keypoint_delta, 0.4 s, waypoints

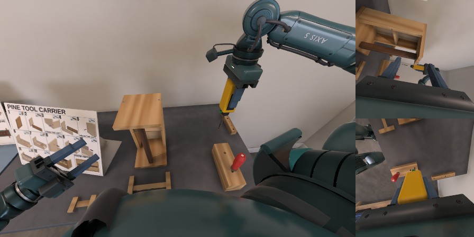R 171 245 336, 0 100 0, -10 0 99, 42. L -262 326 191, 64 0 77, 0 -100 0, 70. Base. Head -26 45. Camera 592, 0 70 71, 100 0 0

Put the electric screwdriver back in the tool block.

R547608464500500509502500490 L500500500500500500500500500 E500500
